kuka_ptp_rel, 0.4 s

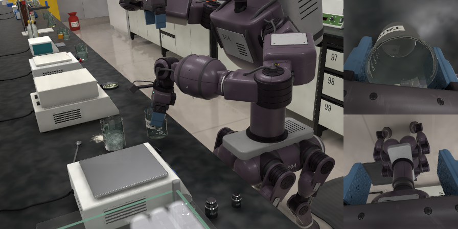R joints 118 58 -54 117 -66 106 -89, 525 -74 330, 0 0 -100, 0 -100 0, 94. L joints 79 68 -55 117 70 -80 47, 654 188 70, 28 -11 -96, -34 -94 1, 73. Torso joints 145. Camera 1030 1216 574, -35 -84 -42, -91 42 -7

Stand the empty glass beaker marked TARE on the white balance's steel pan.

R: PTP_REL {A1 -0.05, A2 -0.01, A3 -0.02, A4 -0.03, A5 -0.03, A6 -0.01, A7 -0.05}
L: PTP_REL {A1 6.04, A2 1.89, A3 4.45, A4 0.56, A5 7.94, A6 -6.45, A7 -0.47}
L: GRIP(68.0)
